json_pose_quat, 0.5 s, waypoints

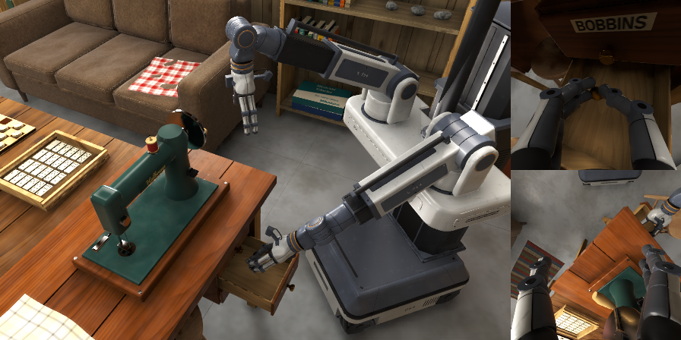R 567 -128 943, 0 0 -100, 0 100 0, 126, tips 0 -75 146, 12 74 147, -12 74 147. L 623 122 574, 75 -24 -61, -48 -83 -27, 6, tips 0 13 145, 12 -8 145, -12 -13 147. Camera 817 767 1614, -22 -69 -69, -95 31 -1
{"right": {"position": [0.567, -0.128, 0.943], "rotation": [0.002, 0.000, 1.000, 0.000], "gripper": 0.126, "thumb": [0.000, -0.075, 0.146], "index": [0.012, 0.074, 0.147], "middle": [-0.012, 0.074, 0.147]}, "left": {"position": [0.623, 0.122, 0.574], "rotation": [0.010, -0.851, 0.289, -0.439], "gripper": 0.006, "thumb": [0.000, 0.013, 0.145], "index": [0.012, -0.008, 0.145], "middle": [-0.012, -0.013, 0.147]}}

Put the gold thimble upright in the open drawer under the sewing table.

{"left": {"position": [0.657, 0.101, 0.534], "rotation": [0.005, -0.843, 0.294, -0.450], "gripper": 0.000, "thumb": [0.000, 0.008, 0.144], "index": [0.012, -0.008, 0.144], "middle": [-0.012, -0.005, 0.144]}}
